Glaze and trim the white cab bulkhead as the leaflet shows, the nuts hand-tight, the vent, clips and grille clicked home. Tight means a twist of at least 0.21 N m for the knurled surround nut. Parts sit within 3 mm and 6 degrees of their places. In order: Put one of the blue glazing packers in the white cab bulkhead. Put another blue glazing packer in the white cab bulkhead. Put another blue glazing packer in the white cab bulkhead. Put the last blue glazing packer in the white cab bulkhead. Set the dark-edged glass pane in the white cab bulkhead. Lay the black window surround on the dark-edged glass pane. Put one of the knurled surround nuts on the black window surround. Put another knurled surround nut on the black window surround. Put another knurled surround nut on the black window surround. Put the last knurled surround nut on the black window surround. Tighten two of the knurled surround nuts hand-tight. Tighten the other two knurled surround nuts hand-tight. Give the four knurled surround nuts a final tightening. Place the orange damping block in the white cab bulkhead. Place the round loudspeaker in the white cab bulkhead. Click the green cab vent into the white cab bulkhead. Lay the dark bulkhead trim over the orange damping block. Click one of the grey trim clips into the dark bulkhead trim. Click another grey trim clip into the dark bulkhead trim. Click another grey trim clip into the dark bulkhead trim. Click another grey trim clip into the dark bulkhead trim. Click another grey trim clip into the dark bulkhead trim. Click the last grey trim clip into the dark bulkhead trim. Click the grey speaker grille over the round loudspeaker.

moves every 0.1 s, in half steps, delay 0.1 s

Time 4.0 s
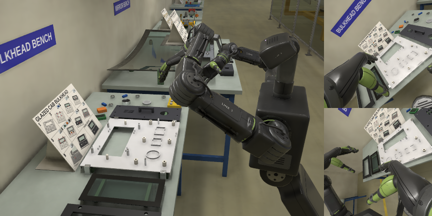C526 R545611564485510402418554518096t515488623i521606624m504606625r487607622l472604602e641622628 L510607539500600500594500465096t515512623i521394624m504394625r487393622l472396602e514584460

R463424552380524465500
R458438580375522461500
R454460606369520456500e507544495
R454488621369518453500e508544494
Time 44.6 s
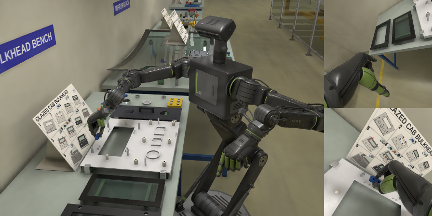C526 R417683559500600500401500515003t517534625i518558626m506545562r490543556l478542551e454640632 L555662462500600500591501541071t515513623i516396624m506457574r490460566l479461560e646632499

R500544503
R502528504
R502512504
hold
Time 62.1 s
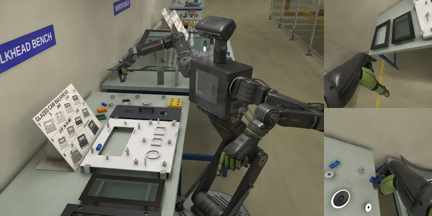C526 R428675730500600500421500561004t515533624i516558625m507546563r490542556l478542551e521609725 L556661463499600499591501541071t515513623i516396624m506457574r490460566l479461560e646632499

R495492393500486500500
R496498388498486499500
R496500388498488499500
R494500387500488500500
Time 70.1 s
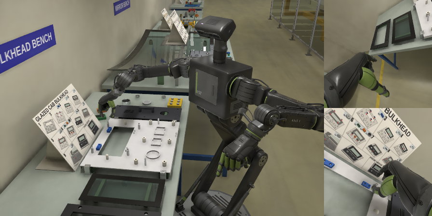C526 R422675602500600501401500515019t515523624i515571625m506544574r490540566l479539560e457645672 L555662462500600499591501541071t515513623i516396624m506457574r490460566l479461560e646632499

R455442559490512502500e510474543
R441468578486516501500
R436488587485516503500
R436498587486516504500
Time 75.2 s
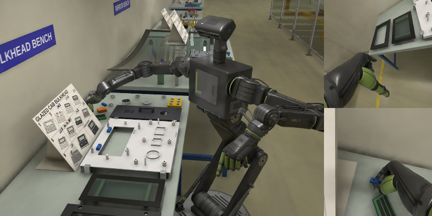C526 R380707652487596476411500546003t515532624i516558625m506544572r490540563l479539557e471646697 L555662462500600499591501541071t515513623i516396624m506457574r490460566l479461560e646632499

Rt502517495m500500497
Rm500500497r500500497l500500498
Rm500500497r500501497l500500498
R502494501
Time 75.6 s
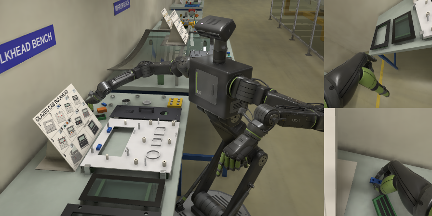C526 R380707652487596476411500546003t515533624i517558625m506544568r490540560l479540554e471646697 L555662462500600499591501540071t515513623i516396624m506457574r490460566l479461560e646632499

R502486501t503516494m500500497r500501498l500501498
R500464503
R500442503m500500497r500501498l500501498
R500416503
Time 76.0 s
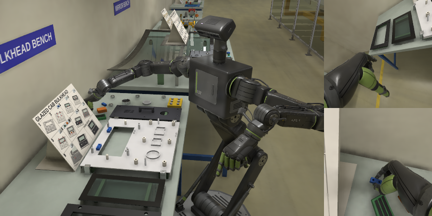C526 R380702653487596476411500546003t515533624i517558625m506544565r490541557l478541552e471645697 L555662462500600499591501541071t515513623i516396624m506457574r490460566l479461560e646632499

R500398503
R500386500t503516495m500501499r499502499e496466505
R505388494
R518394479
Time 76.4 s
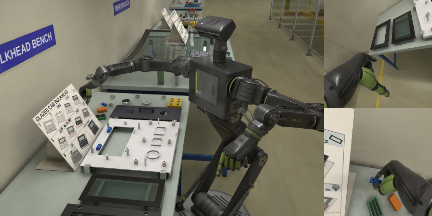C526 R380680653487596476411499546004t515533624i517558625m506545563r490543556l478541551e471639699 L555662462500600499591501541071t515513623i516396624m506457574r490460566l479461560e646632499

R532412456500496500500
R547446433500492500500
R558478418500490500500
R566496411500490497500
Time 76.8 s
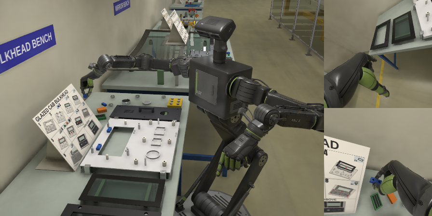C526 R388664641488596475409499542004t516533624i517558625m506545563r490543556l478541551e469636698 L555662462500600499591501541071t515513623i516396624m506457574r490460566l479461560e646632499

R567500413500492497500
R567500410500492500500
R567500410500490500500e476506461
R567500410498490499500
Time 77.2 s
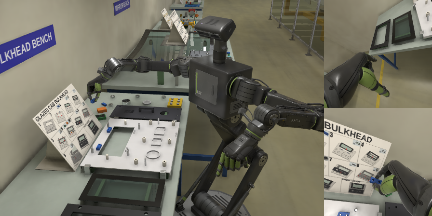C526 R403664621489596475407499536004t516533624i517558625m506545563r490543556l478541551e465639692 L555662462500600499591501541071t515513623i516396624m506457574r490460566l479461560e646632499

R566498411498490499500
R567498410500490500500t504517495i501485495
R568498411500492500500
R567500413500492500500
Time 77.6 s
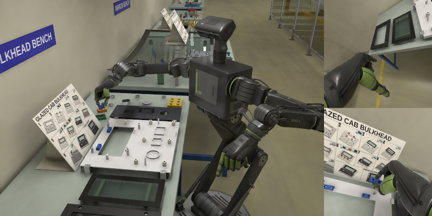C526 R417664601491596474404499530004t517533624i516559625m506545562r490543556l478541551e459641681 L555662462500600499591501541071t515513623i516396624m506457574r490460566l479461560e646632499

R567500413501490498500
R567498410498490499500t501515495i503483494e481502412
R567498407498490499500e481480418
R566498411500490500500e484460418
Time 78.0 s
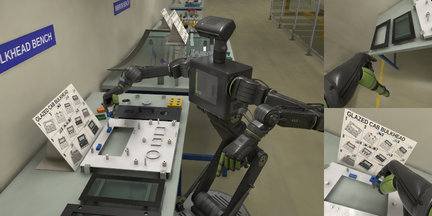C526 R432665581493596473403500523003t518534624i516559626m506545562r490543556l478541551e454644663 L555662462500600499591501541071t515513623i516396624m506457574r490460566l479461560e646632499

R563500417500492500500e488454421
R560506417498490499500e495452420
R556520419498490499500t499514495i502483493e501476422
R544552440e507516440
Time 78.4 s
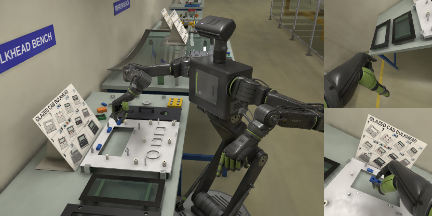C526 R446666562495596473401500516003t518534624i516559626m506545562r490543556l478541551e452635645 L555662462500600499591501541071t515513623i516396624m506457574r490460566l479461560e646632499

R526580467e509540465
R510594488e508550491
R506596500500498500500e508550499
R502572504e506536505
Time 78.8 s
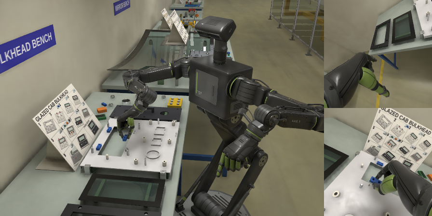C526 R451684554496596473401500515004t517533624i516558625m506545562r490543556l478541551e453641636 L555662462500600500591501541071t515513623i516396624m506457574r490460566l479461560e646632499

R500548503e505524504
R500524503
hold
hold
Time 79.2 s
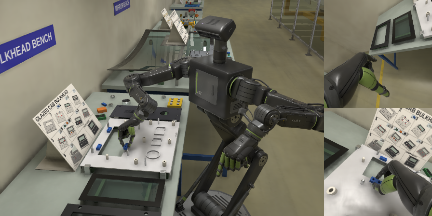C526 R451693554496596473401500514004t517533624i516558625m506545562r490543556l478541551e455647637 L555662462500600499591501540071t515513623i516396624m506457574r490460566l479461560e646632499

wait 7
R499498504t500516495
hold
hold
hold
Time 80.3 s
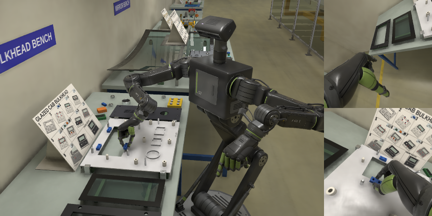C526 R451693555496596473401500514004t516533624i516558625m506545562r490543556l478541551e454647637 L555662462500600499591501541071t515513623i516396624m506457574r490460566l479461560e646632499

R500500503500498500500
R500500503500492500500
R500500503500490500500
R500502503
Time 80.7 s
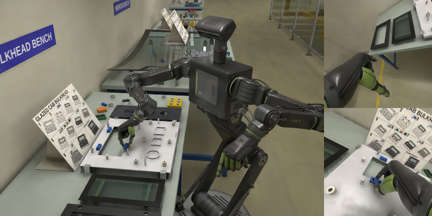C526 R451694555497596473401500512004t516533624i516558625m506545562r490543556l478541551e454647638 L555662462500600499591501540071t515513623i516396624m506457574r490460566l479461560e646632499

R500504503
R499506502
R499504502
R497502500
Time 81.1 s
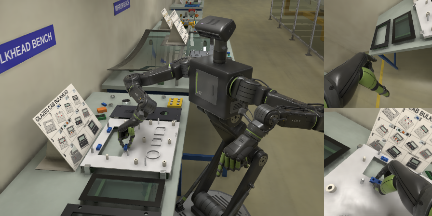C526 R450695555497596473400500509004t516533624i516558625m506545562r490543556l478541551e454647639 L555662462500600499591501540071t515513623i516396624m506457574r490460566l479461560e646632499

R500500500
R504502501
R505502504
R505500507
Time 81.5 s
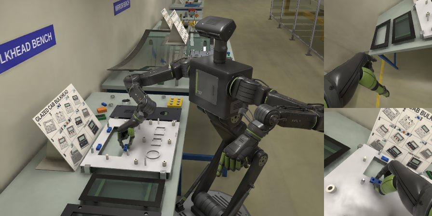C526 R450695554497596473400500509004t515533624i516558625m506545562r490543556l478541551e454648638 L555662462500600499591501541071t515513623i516396624m506457574r490460566l479461560e646632499

R499500507
R496498505
hold
R496498502
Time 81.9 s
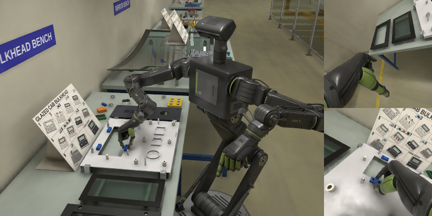C526 R451696555498596473400500509004t516533624i516558625m506545562r490543556l478541551e454648639 L555662462500600500591501540071t515513623i516396624m506457574r490460566l479461560e646632499

R497500500
R499504502
R499506504
R499506504
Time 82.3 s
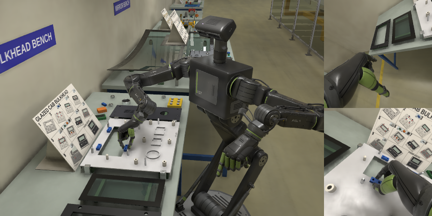C526 R450696554498596473400500509004t516532624i516558625m506545562r490543556l478541551e455648639 L555662462500600499591501541071t515513623i516396624m506457574r490460566l479461560e646632499

R497504503t499517494
R499504502
hold
hold
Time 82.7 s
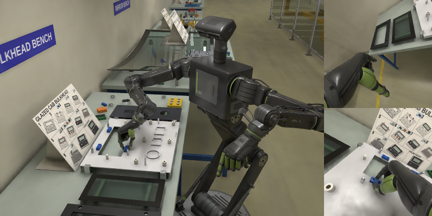C526 R450697554497596473400500509004t516532624i516557625m506545562r490543556l478541551e455649639 L556662462499600499591501541071t515513623i516396624m506457574r490460566l479461560e646632499

R500498503
hold
hold
Ri503486495
R500498503
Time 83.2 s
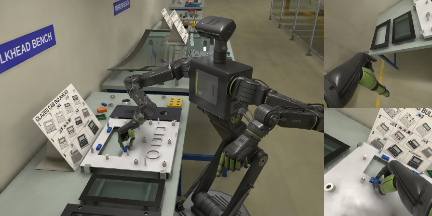C526 R450697555497596473400500509004t516532624i516557625m506545562r490543556l478541551e455649639 L555662462500600500591501540071t515513623i516396624m506457574r490460566l479461560e646632499

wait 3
Rt500512496i501490496
R499500502t500504499i500497499
R499502502t500499500i500501500
R499502502t500497500i500504500
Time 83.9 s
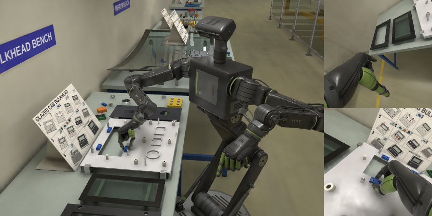C526 R450697555497596473400500509005t516531624i517558625m506545562r490543556l478541551e455649639 L555662462500600499591501541071t515513623i516396624m506457574r490460566l479461560e646632499

Rt500495500i500507500m500500501
Rt500491500i499511500m500500502r500499502l501498503
Rt499490500m500498507r500498506l501498505
Rt499491500i498505500m500498508r500499504l500499504
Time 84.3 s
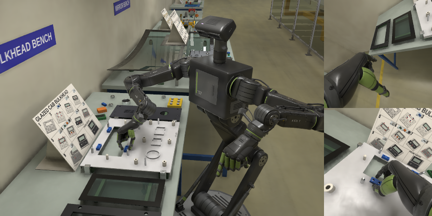C526 R450697554497596473400500509013t516527624i517565625m506545563r490543556l478541552e455649639 L555662462500600499591501540071t515513623i516396624m506457574r490460566l479461560e646632499

Rt499493500m500499507r500499506l500500502
Rm500500505r500499505l500500502
R503498503m500500502
R503494503t499498501m500501502
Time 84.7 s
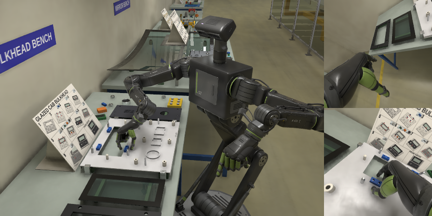C526 R450697554497596473400500509022t515520624i515570625m506543572r490541564l478540556e455649639 L555662462500600499591501540071t515513623i516396624m506457574r490460566l479461560e646632499

R499486504t499499501r500500501l500500502
R497464510t500504500
R493446520500498500500t500505500
R485446545500494500500t500505500l501500501
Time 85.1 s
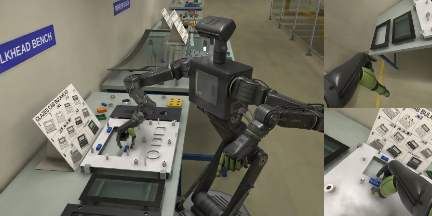C526 R450694555497596473400500509023t515518625i515571625m506544574r490540566l478539558e454648640 L555662462500600500591501541071t515513623i516396624m506457574r490460566l479461560e646632499

R474458570503490500500e490468579
R466476592506484500500e498470601
R464492603506480500500e509478621
R464498606506482500500e521484623
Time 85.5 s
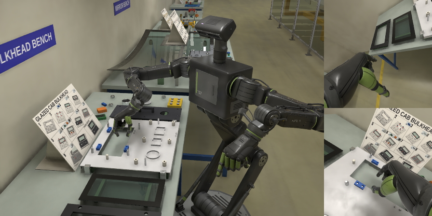C526 R445685569499597475400500502019t515523625i515571625m506544574r490540566l479539559e453641655 L555662462499600499591501540071t515513623i516396624m506457574r490460566l479461560e646632499

R465498605506482500500e532480617
R464498603506482500500e540474616
R464498603504482501500
R462498602504484501500
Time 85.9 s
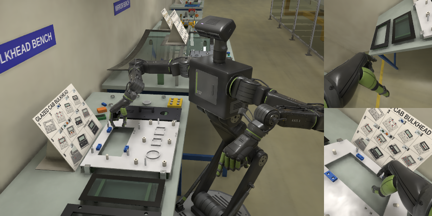C526 R437685592503598480401500487019t515523625i515571625m506544574r490540566l479539559e459637682 L555662462500600499591501541071t515513623i516396624m506457574r490460566l479461560e646632499

R462498602504484501500
R461498606506482502500
R461498609506482502500
R463498608506484500500
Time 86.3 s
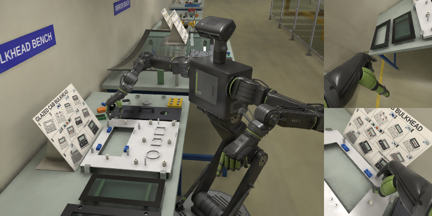C526 R429685614504599484403500475019t515523625i515571625m506544574r490540566l479539559e473632702 L555662462499600499591501540071t515513623i516396624m506457574r490460566l479461560e645633499

R464498603504484501500
R464498601506482502500
R464500601506482502500
R462502602506482502500
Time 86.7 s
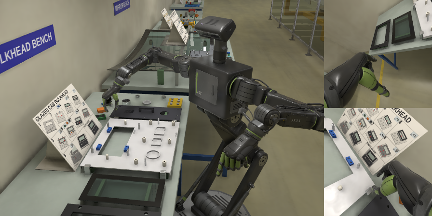C526 R421685637505599488407500462019t515523625i515571625m506544574r490540566l479539559e486628714 L555662462499600499591501540071t515513623i516396624m506457574r490460566l479461560e645633499

R464500601506482502500
R462500602505482504500
R464500601505482504500
R464498601506484502500
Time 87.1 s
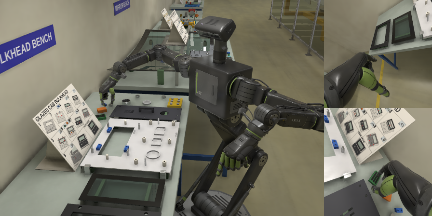C526 R412686660504600492413500450019t515523625i515571625m506544574r490540566l479539559e493626718 L555662462499600499591501540071t515513623i516396624m506457574r490460566l479461560e646633499

R464496601506482502500
R464496601505482504500
R466498598506482505500
R470504593506480505500
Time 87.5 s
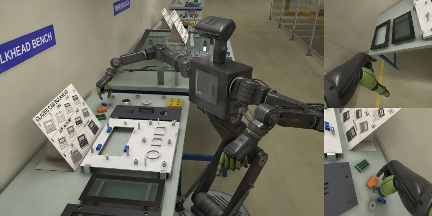C526 R404685682503600496420500440019t515523625i515571625m506544574r490540566l479539559e493626718 L555661462499600499591501540071t515513623i516396624m506457574r490460566l479461560e646633499

R474516583506480505500
R478544565505486504500
R484566547
R490562523
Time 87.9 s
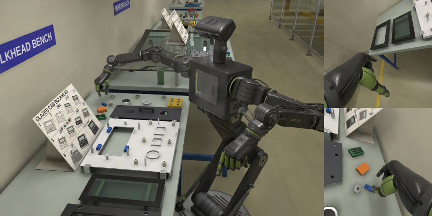C526 R398690701500600499429499430019t515523625i515571625m506544574r490540566l479539559e486628714 L555661462499600499591501540071t515513623i516396624m506457574r490460566l479461560e646633499

R498544506
R503522500
hold
hold
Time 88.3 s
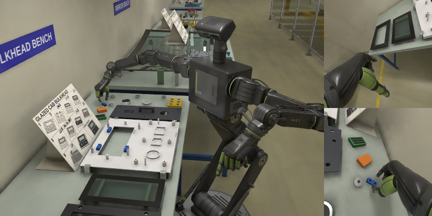C526 R397701704500600500429500430019t515523625i515571625m506544574r490540566l479539559e482631711 L555661462500600499591501541071t515513623i516396624m506457574r490460566l479461560e646633499

hold
hold
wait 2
R500498497
R501498496
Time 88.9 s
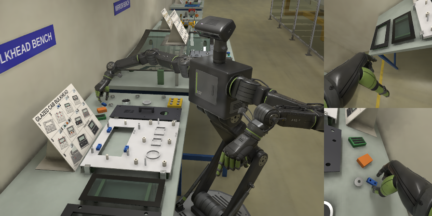C526 R397700704500600500429500430019t515523625i515571625m506544574r490540566l479539559e482631711 L555661462500600499591501541071t515513623i516396624m506457574r490460566l479461560e645633499

hold
hold
hold
R501510498
R501520498
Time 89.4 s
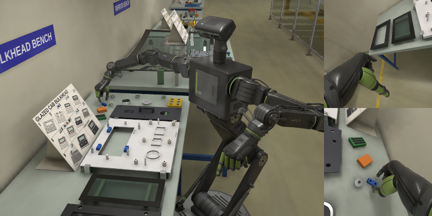C526 R397701703500600500429500430019t515523625i515571625m506544574r490540566l479539559e482631711 L555661462500600499591501540071t515513623i516396624m506457574r490460566l479461560e645633499

R501522498
R503520500
R503514500
R500508500
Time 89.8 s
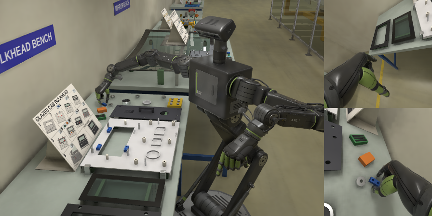C526 R397705703500600500429500430019t515523625i515571625m506544574r490540566l479539559e481632710 L555661462500600499591501540071t515513623i516396624m506457574r490460566l479461560e645633499

R500502500
hold
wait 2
Rt500505500i500496500
hold
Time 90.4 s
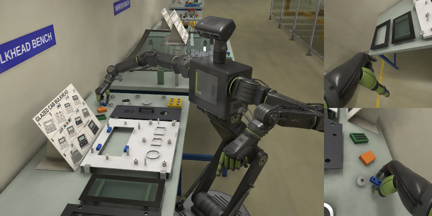C526 R397707703500600500429500430018t515524625i515570625m506544574r490540566l479539559e481632710 L555661462500600499591501541071t515513623i516396624m506457574r490460566l479461560e645633499

Rt500505500i500496500
Rt500505500i500496500
Rt500505500i500496500
Rt500505500i500496500
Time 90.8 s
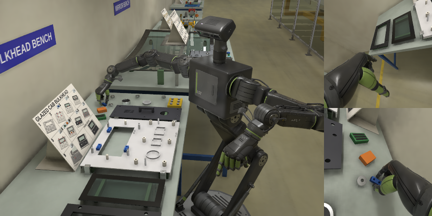C526 R397707703500600500429500430009t515530625i515565625m506544574r490540566l479539559e481632710 L555661462500600499591501541071t515513623i516396624m506457574r490460566l479461560e645633499

Rt500505500i500496500
Rt500505500i500496500
Rt500502499i500499499
Rt501507497i501493497m500500499r500500499l500500499
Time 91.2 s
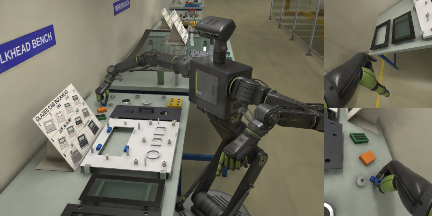C526 R397707703500600500429500430004t515534625i515562626m506544574r490540566l479539559e481632710 L555661462500600499591501541071t515513623i516396624m506457574r490460566l479461560e645633499

Rt501513495i502487496m500500497r500500497l500500497
Rt502517494i503484495
Rm500500497r500500497l501501497
R501494498m500500497r500500497l501501498
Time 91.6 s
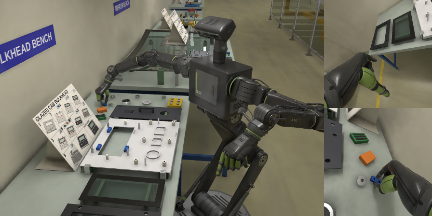C526 R397707703500600500429500430002t515535624i516561625m506544572r490540563l478540557e481632710 L555661462500600499591501541071t515513623i516396624m506457574r490460566l479461560e645633499

R501486498m500500497l501501498
R501466498m500500497r500500497l500500498
R502444494
R510422482m500500497r500501497l500500498
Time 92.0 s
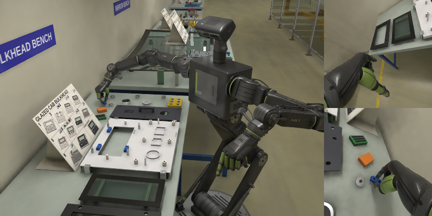C526 R397702703500600500429500430002t515536624i516561625m507544568r490540560l479540554e482631711 L555661462500600499591501541071t515513623i516396624m506457574r490460566l479461560e645633499

R518412470
R521432463500488500500m500500497r500501498l500501498
R521462460500476500500
R520482462500468497500m500501498r500501499
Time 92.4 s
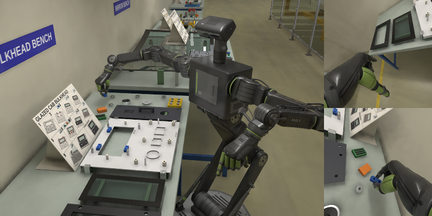C526 R401687697499600500433500426002t515536624i516561625m507544565r490541557l478541552e488627715 L556661462500600499591501541071t515513623i516396624m506457574r490460566l479461560e645632499

R524492460500464497500
R527498450500462500500
R534498439500462500500m500500499r499501499
R536498436498462499500
